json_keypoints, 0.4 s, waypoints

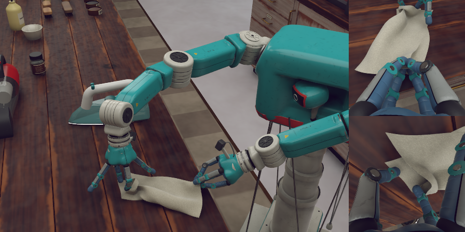R 660 -401 22, 16 13 -98, 53 82 20, 33, tips 0 -23 123, 93 0 112, 0 23 123, -95 0 110. L 564 -211 37, 44 -75 -49, -44 -66 62, 0, tips 0 5 124, 7 0 127, 0 -6 126, -6 0 125. Camera 1320 116 819, -73 -39 -57, -48 88 0
{"right": {"points": [641.2, -417.2, 139.4, 646.3, -423.0, 16.7, 674.4, -379.4, 27.3], "thumb": [0.0, -23.5, 123.4], "index": [92.6, 0.0, 111.7], "middle": [0.0, 22.8, 123.1], "ring": [-94.8, 0.0, 109.9]}, "left": {"points": [510.7, -121.1, 95.1, 559.6, -217.9, 42.9, 568.3, -204.8, 30.6], "thumb": [0.0, 5.3, 123.7], "index": [7.0, 0.0, 126.6], "middle": [0.0, -6.5, 126.4], "ring": [-5.7, 0.0, 125.1]}}

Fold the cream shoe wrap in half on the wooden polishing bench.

{"right": {"points": [641.8, -416.3, 130.1, 646.8, -422.3, 7.4, 675.1, -378.4, 18.0], "thumb": [0.0, -23.3, 123.5], "index": [96.4, 0.0, 108.2], "middle": [0.0, 23.2, 123.3], "ring": [-96.5, 0.0, 108.3]}, "left": {"points": [510.8, -121.0, 95.1, 559.7, -217.8, 42.8, 568.4, -204.7, 30.5], "thumb": [0.0, -7.7, 116.5], "index": [-15.6, 0.0, 112.5], "middle": [0.0, 15.9, 112.3], "ring": [14.8, 0.0, 112.0]}}
